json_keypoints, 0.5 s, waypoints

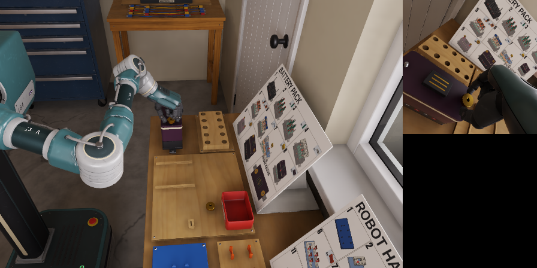R 523 67 121, 3 -1 -100, 100 4 3, 16, tips 15 26 124, 15 69 125, 7 45 69, -10 41 62, -21 41 56. Camera 563 -749 758, 6 75 -65, 100 -6 2
{"arm": {"points": [519.3, 68.3, 240.9, 504.6, 66.8, 120.5, 540.4, 68.1, 121.5], "thumb": [15.0, 26.3, 123.9], "index": [15.5, 69.1, 125.2], "middle": [6.9, 45.1, 69.2], "ring": [-10.2, 41.4, 62.2], "little": [-21.1, 40.7, 56.1]}}

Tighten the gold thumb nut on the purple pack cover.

{"arm": {"points": [519.6, 68.2, 241.8, 511.9, 67.0, 121.5, 533.1, 67.8, 122.0], "thumb": [1.2, 37.4, 123.1], "index": [28.8, 58.4, 124.4], "middle": [6.9, 45.1, 68.3], "ring": [-10.2, 41.4, 62.4], "little": [-21.6, 40.7, 55.2]}}
